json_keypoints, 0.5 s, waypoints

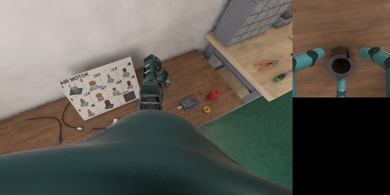R 581 -16 34, 0 0 -100, 4 100 0, 70, tips 0 -43 152, 37 22 152, -37 21 152. Base. Camera 92 9 808, 44 6 -90, 14 -99 0
{"arm": {"points": [581.3, -16.1, 153.7, 579.0, -60.3, 33.6, 582.8, 29.1, 33.9], "thumb": [0.0, -42.9, 152.5], "index": [37.5, 21.6, 152.1], "middle": [-37.2, 21.5, 152.3]}, "base": [0.0, 0.0, 0.000]}

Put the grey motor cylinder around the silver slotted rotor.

{"arm": {"points": [582.7, -16.9, 148.7, 580.7, -58.3, 28.5, 584.3, 25.3, 28.8], "thumb": [0.0, -37.9, 152.5], "index": [33.5, 19.6, 152.1], "middle": [-33.2, 19.5, 152.3]}}
